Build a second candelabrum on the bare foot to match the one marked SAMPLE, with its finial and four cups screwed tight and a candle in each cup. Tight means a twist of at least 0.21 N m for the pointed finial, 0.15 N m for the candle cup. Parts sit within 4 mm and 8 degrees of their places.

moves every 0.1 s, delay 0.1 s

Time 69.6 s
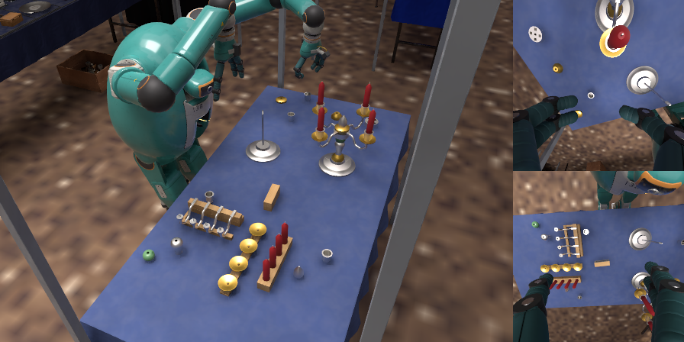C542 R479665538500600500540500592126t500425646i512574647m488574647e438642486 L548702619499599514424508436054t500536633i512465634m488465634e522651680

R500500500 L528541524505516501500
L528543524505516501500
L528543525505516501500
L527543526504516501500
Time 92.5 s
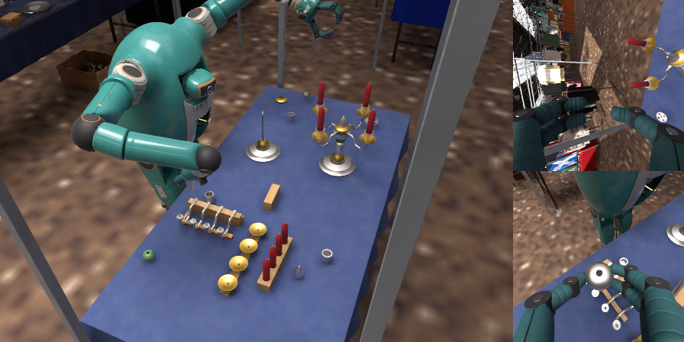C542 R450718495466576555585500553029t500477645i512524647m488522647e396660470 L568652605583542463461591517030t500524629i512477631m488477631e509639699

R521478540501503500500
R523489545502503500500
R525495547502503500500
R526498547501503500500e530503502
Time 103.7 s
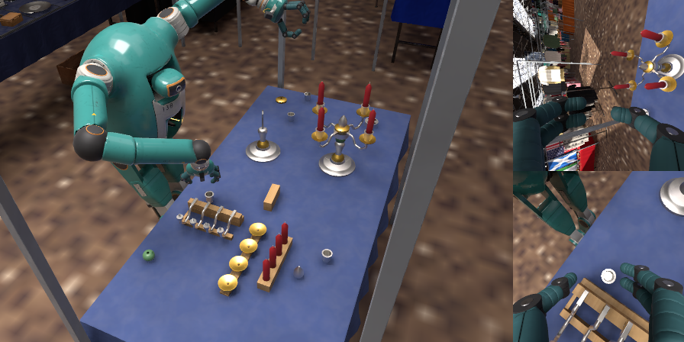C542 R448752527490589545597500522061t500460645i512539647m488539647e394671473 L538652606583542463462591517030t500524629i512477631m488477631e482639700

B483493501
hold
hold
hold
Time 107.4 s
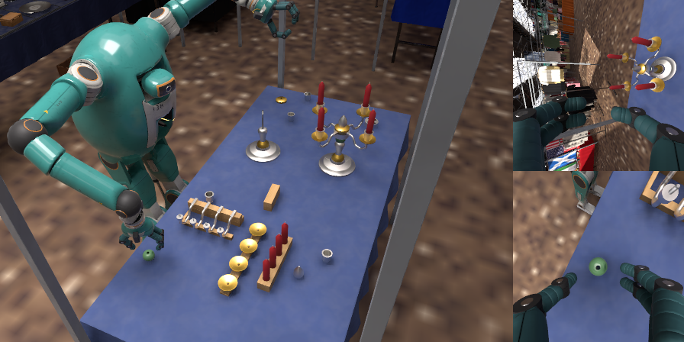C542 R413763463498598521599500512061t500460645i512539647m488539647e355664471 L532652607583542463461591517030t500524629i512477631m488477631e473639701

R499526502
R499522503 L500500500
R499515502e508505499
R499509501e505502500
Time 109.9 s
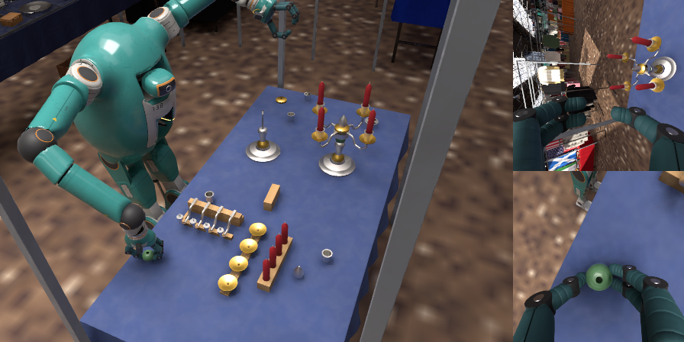C542 R412775464498598521599500512029t500476645i512522647m488523647e359670471 L532652607583542463461591517030t500524629i512477631m488477631e472639701

R501492500
R501487500
R500483500
R499484500
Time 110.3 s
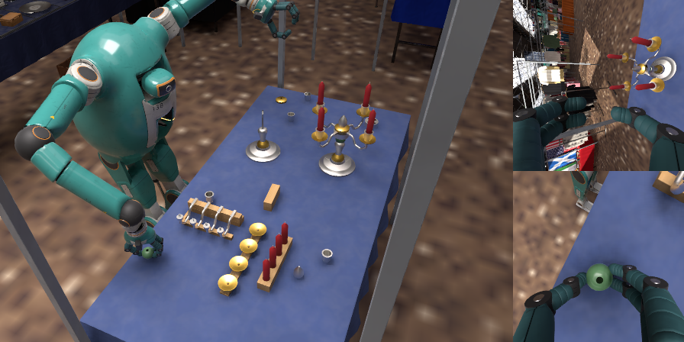C542 R412771464498598521599500512028t500477645i512522647m488523647e358669471 L532652607583542463461591517030t500524629i512477631m488477631e472639701

R500489500
R500493500
R500496500
hold
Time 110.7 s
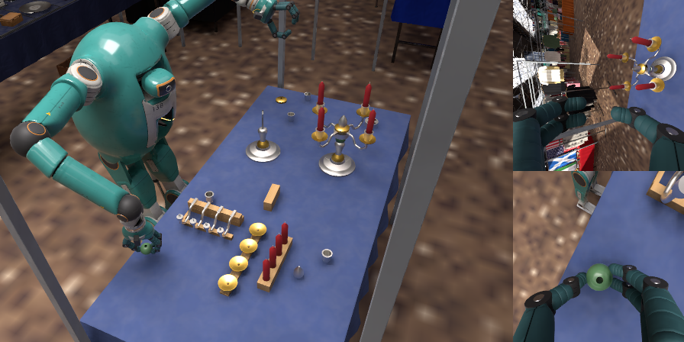C542 R412766464498598521599500512028t500477645i512522647m488523647e356666471 L532652607583542463461591517030t500524629i512477631m488477631e472639701

hold
hold
R504497505
R508492511
R515485519
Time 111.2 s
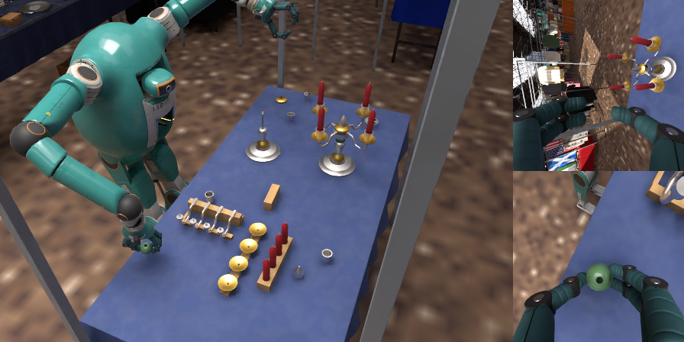C542 R413766465498598521599500511028t500477645i512522647m488523647e356665471 L532652607583542463461591517030t500524629i512477631m488477631e472639701

R520479527
R525475534
R528472538500501500500
R529471539
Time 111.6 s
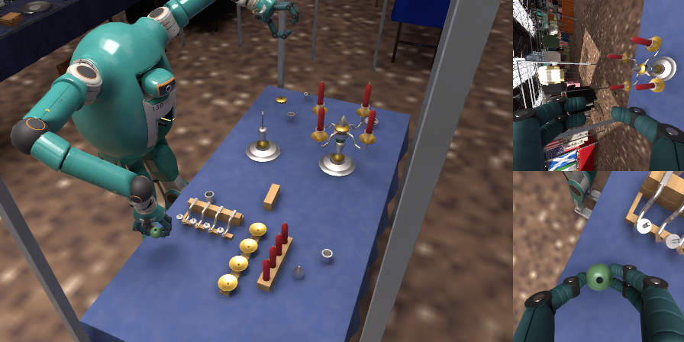C542 R421757476498598520599500512028t500477645i512522647m488523647e358663471 L532652607583542463461591517030t500524629i512477631m488477631e472639701

R529472539e518493500
R528475539e523494501
R529478541500500499500e525498501
R530483542500501499500e530499503
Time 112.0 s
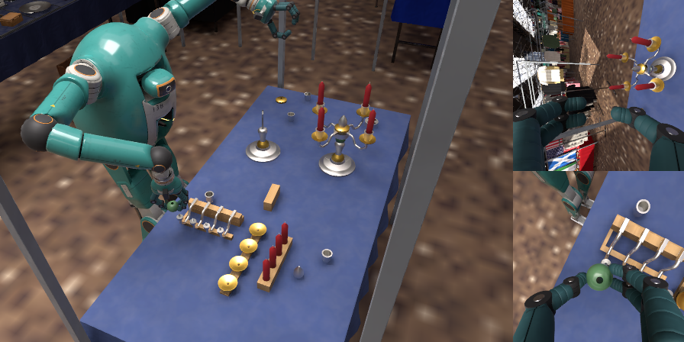C542 R433746493498598520599500511028t500477645i512522647m488523647e366661471 L532653607583543464461591517030t500524629i512477631m488477631e473639701

R529490544
R530490544
R530493545
R531492545500500499500
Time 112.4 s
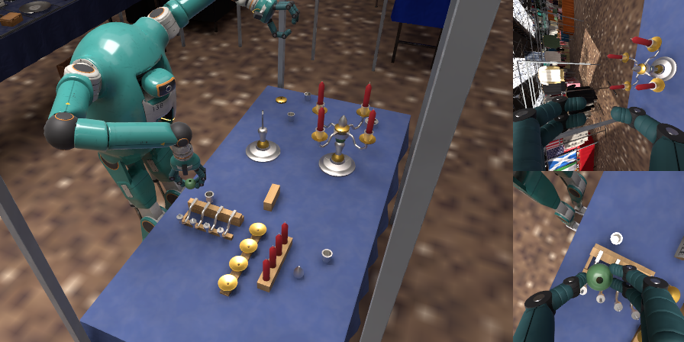C542 R446740512499598520600499510028t500477645i512522647m488523647e380661473 L532652607583542463461591517030t500524629i512477631m488477631e472639701

R532492545e543501515
R532492544500501499500e543499518
R532492545e543500522
R531492544e541501525
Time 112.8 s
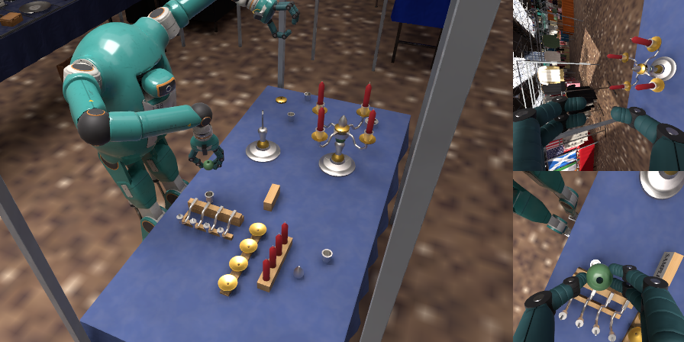C542 R460737532500598520600499509028t500477645i512522647m488523647e399662480 L532652607583542463461591517030t500524629i512477631m488477631e473639701

R532491544e540500528
R532492544e539500530
R532492544500501499500e537500533
R531490543e533499535
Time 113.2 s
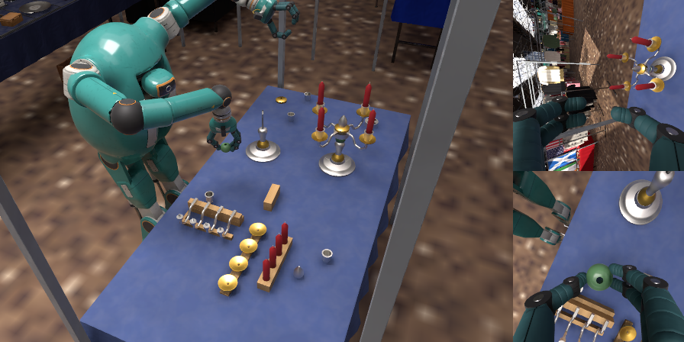C542 R474733551500598520600499509028t500477645i512522647m488523647e417662493 L532652607583542464461591517030t500524629i512477631m488477631e473639701

R530488543e531498538
R530488543e529497541
R530488543500501499500
R529486541
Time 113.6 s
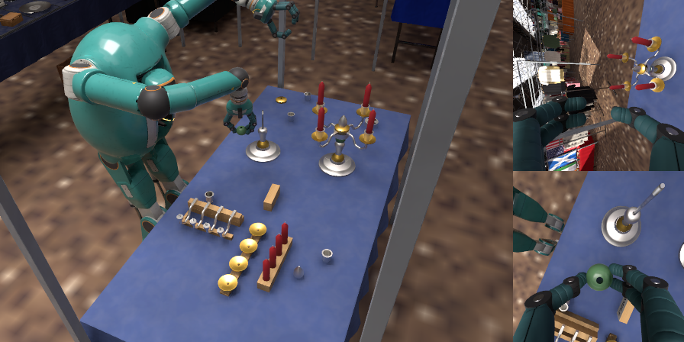C542 R487728570500598520600498508028t500477645i512522647m488523647e431662510 L532652607583542463461591517030t500524629i512477631m488477631e473639701

R527486539
R524487533
R521489528
R517492523
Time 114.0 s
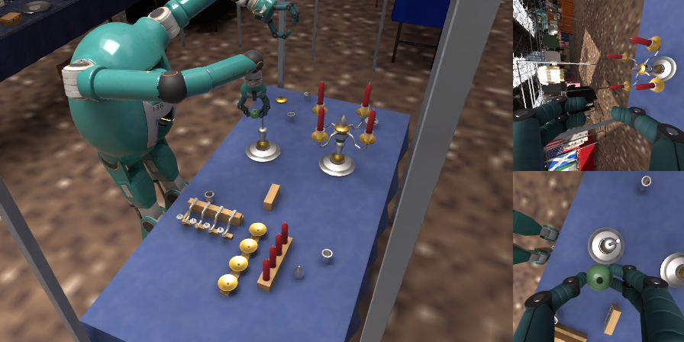C542 R498723587501598520600498507028t500477645i512522647m488523647e440661529 L532652607583542463461591517030t500524629i512477631m488477631e473639701

R512494518500500498500
R508495513
R506496508
R504498505
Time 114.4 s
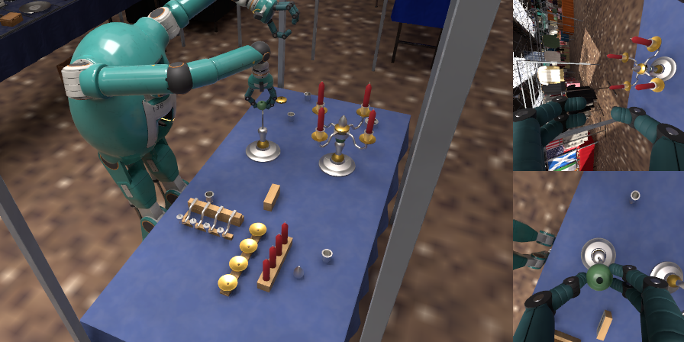C542 R504720595502598520600497507028t500477645i512522647m488523647e442661540 L532652607583542463461591517030t500524629i512477631m488477631e473639701

R502499502
hold
hold
R499502502
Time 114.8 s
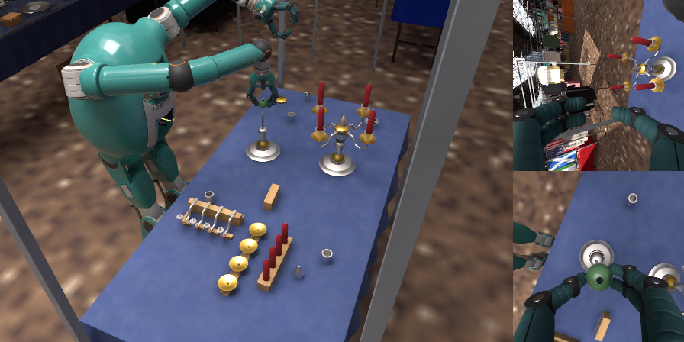C542 R505719597502598520600496507028t500477645i512522647m488523647e443661542 L532652607583542463461591517030t500524629i512477631m488477631e472639701

R499506505499500501500
R499509507498500501500e501501510
R498510506e501500507
R498507503499500500500e500501503
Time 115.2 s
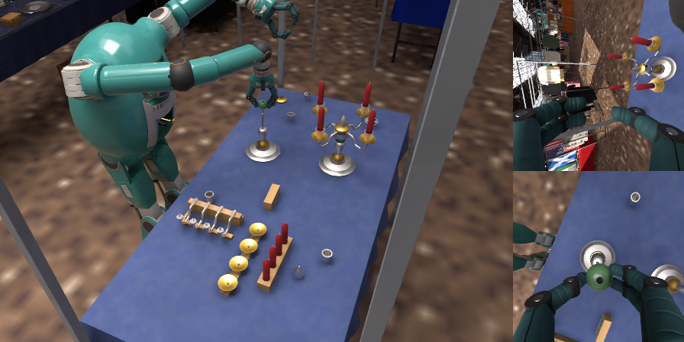C542 R505722599502598518600497507028t500477645i512522647m488523647e443662545 L532652607583542463461591517030t500524629i512477631m488477631e472639701

R499504501e501502501
hold
R501501500
hold
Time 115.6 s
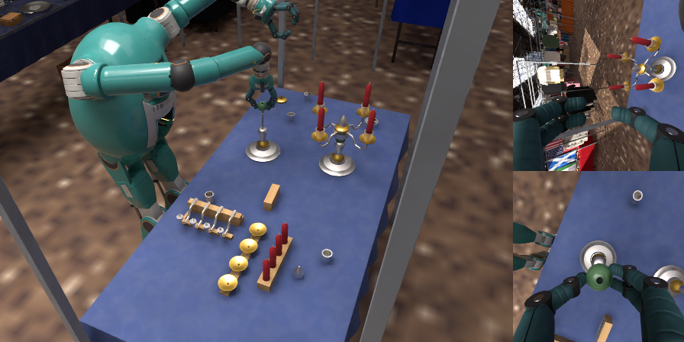C542 R504724599501598517600497507028t500477645i512522647m488523647e443663545 L532652607583542463461591517030t500524629i512477631m488477631e473639701

hold
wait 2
R500501499
R499501499
R499501499
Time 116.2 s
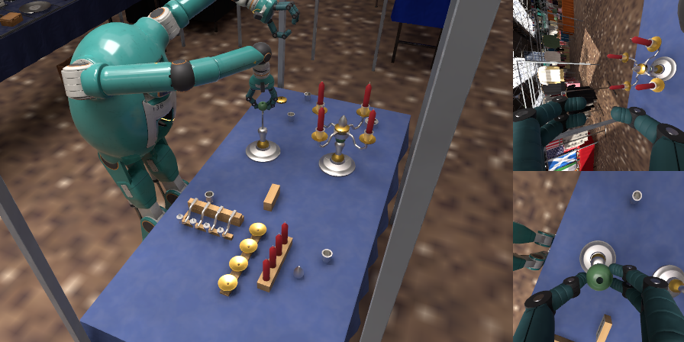C542 R505724599501598517600497507028t500477645i512522647m488523647e443663545 L532652607583542463461591517030t500524629i512477631m488477631e473639701

R499502500
R500503500
R500504500
R500504500
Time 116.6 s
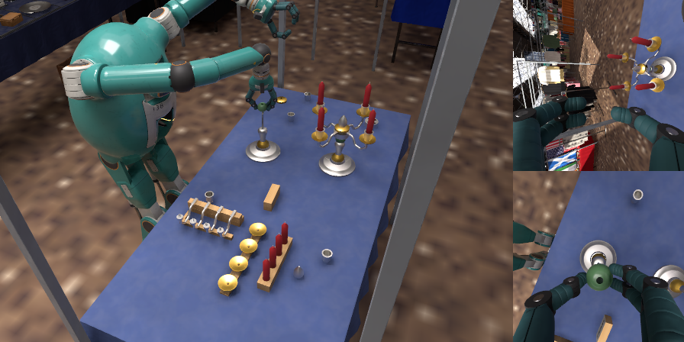C542 R504725599501598517600497507028t500477645i512522647m488523647e443663545 L532652607583542463461591517030t500524629i512477631m488477631e473639701

R500504501t500524490m500479492
R500504500
hold
R500501500
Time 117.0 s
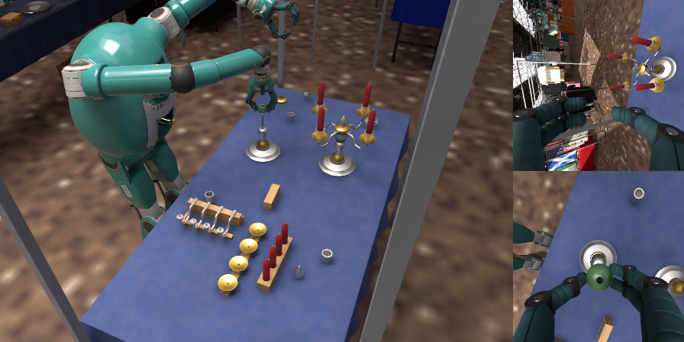C542 R504727599501598517600497507028t500477645i512522647m488522646e443664545 L532652607583542463461591517030t500524629i512477631m488477631e473639701

hold
hold
hold
R500506500
R500514500
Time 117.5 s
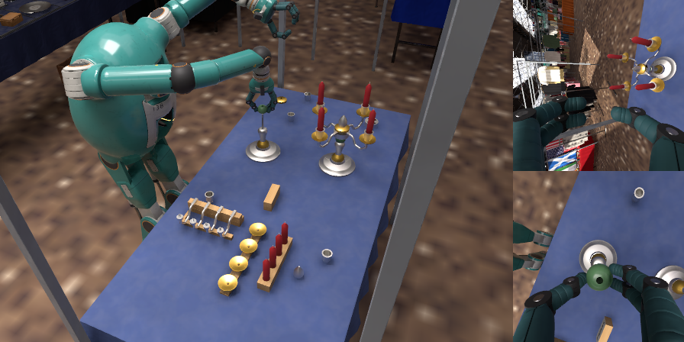C542 R504727599501598517600497507028t500477645i512522647m488522646e443664545 L532652607583542463461591517030t500524629i512477631m488477631e473639701

R500522500
R499526500
R499527500501500500500
R500525500
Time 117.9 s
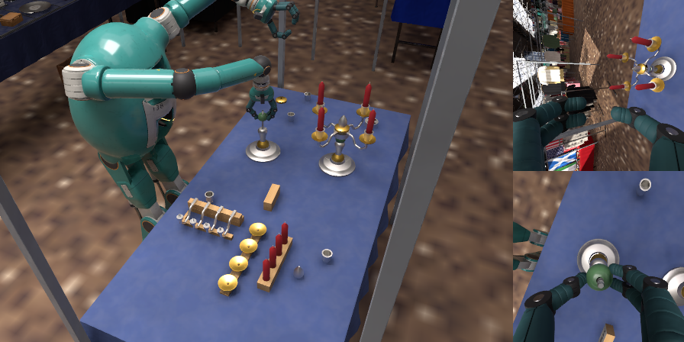C542 R504737599501598518600497507028t500477645i512522647m488523646e444669545 L532652607583542463461591517030t500524629i512477631m488477631e473639701

R500520500
R500515500
R500509500
R500505500t500519494i500484495m500484495
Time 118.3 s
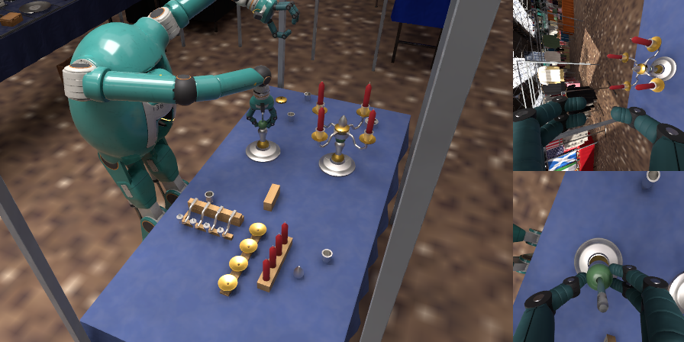C542 R504745599501598518600497507028t500477645i512522647m488522646e443675546 L532652607583542463461591517030t500524629i512477631m488477631e473639701

Rt500506499i500494499m500494499
Rt500499500i500501500m500501500
Rt500498500i500502500m500502500
Rt500497500i500503500m500503500
Rt500496500i500504500m500504500
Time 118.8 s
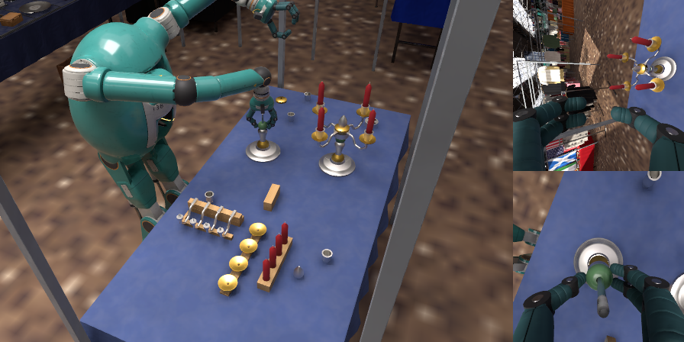C542 R505746599501598518600497507033t500474645i512525647m488525647e443676546 L532652607583542463461591517030t500524629i512477631m488477631e473639701

Rt500489500i500512500m500511500
Rt500491500i500510500m500509500
R500500500i500507499
hold
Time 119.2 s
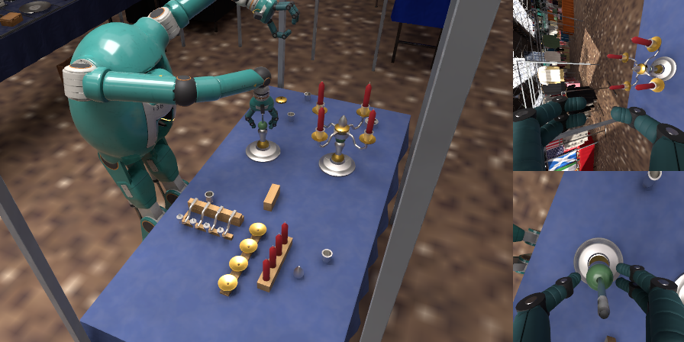C542 R504746599501598518600497507051t500465645i512534647m488533647e443676546 L532652607583542463461591517030t500524629i512477631m488477631e473639701

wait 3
Lt500506506i500494506m500494506
Lt500519515i500479515m500478515
Lt500537517i500461516m500461516
Lt500541510i500457509m500457509
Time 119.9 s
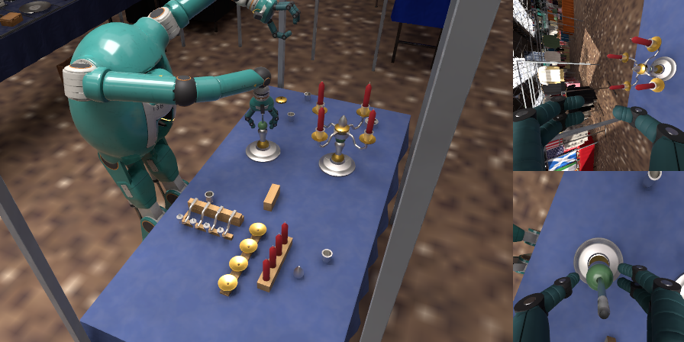C542 R504746599501598518600497507054t500464645i512535646m488535647e443676546 L532652607583542463461591517043t500531636i512470638m488470637e473639701

Lt500529503m500470502
Lt500518498i500485499
Lm500494499
Li500498500m500498500
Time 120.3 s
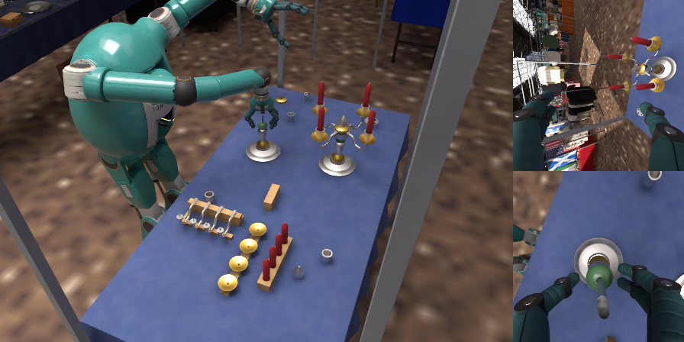C542 R504746599501598518600497507054t500464645i512535646m488535647e443676546 L532652607583542463461591517126t500571647i512428647m488428647e473639701

R500499500 L500501501t500496500i500504500m500504500
R500497499 L502504503500499502500t500488500i500512500m500512500
R500492498e500492499 L504510508500497504500t500488500
R500485497e500487498 L506519516500495507500t500490499i500510499m500511499
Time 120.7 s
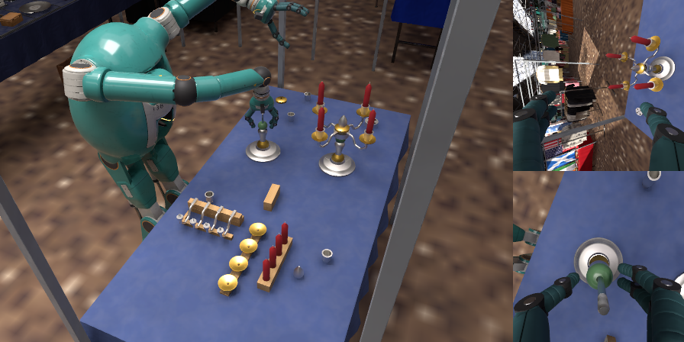C542 R504745599501598518600497507054t500464645i512535646m488535647e443676546 L533653608582544464459590516116t500567646i512434647m488434647e472639701

R501478495e500485495 L509528523500493511500t500493499i500510499m500511499
R501475492500501499500 L512536527500491514500t500494500i500511500m500512500
R503472487501501496500t500504500i500496500m500495499 L513538528500490515500t500495500i500510500m500506500
R507469478502501492500t500512500i500488500m500488500 L513538529500490515500t500494500i500505500m500506500
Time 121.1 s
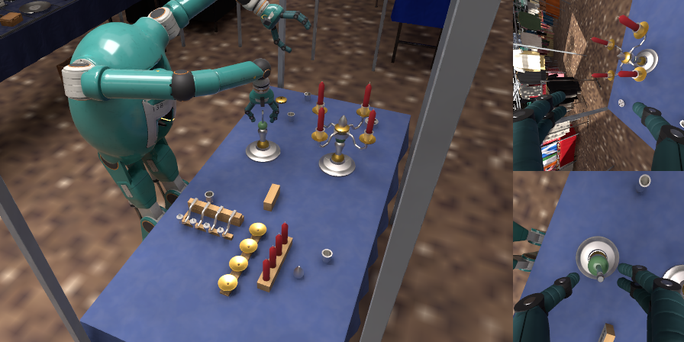C542 R505735596503598518600496506054t500464645i512535646m488535647e443669543 L537667618577558473443581510094t500558646i512447647m488447646e471641704

R511469469503502488500 L513538530500490515500t500493500i500504500m500504500
R512469464503503485500t500503500i500497500m500497500 L512539531500490515500t500501500i500503500m500504500
R512470461504503483500t500511497i500491498m500491498 L513540530500490515500t500492501i500511500m500511500
R511470460504503482500t500502500i500498500m500497500e477484452 L514539531500490515500t500497500i500501500m500501500
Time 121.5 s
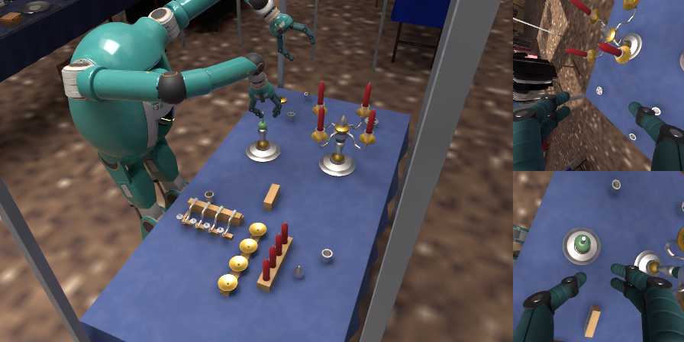C542 R510722583523595522597476503035t500474645i512526646m488525647e439662526 L542684632566574484425566500084t500553646i512452647m488452646e471645707

R508472458504504482500t500511497i500492498m500491498e473486454 L514539531500490515500t500494500i500503500m500503500
R501472458504504482500t500497502i500501501m500502501e468489453 L514539531500490515500t500500499i500495500m500495500
R494473458504503482500t500497501i500501501e463492453 L514538530500490515500m500497500
R487476457504503482500m500504501e458495454 L514541531500489515500i500497500
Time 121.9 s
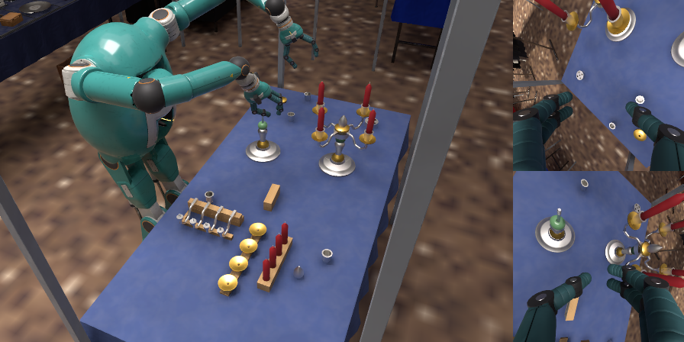C542 R513709565549583526587450495024t500480644i512521646m488520646e428656506 L548701645549587492413548487077t500548646i512454647m488454646e472649708

R484475458504503481500e453497457 L514539531500489515500
R484475460504503482500e453500463 L513538531500490515500
R484476459504503482500e452503467 L513540531500490515500
R482477460504503482500 L514540532500490515500
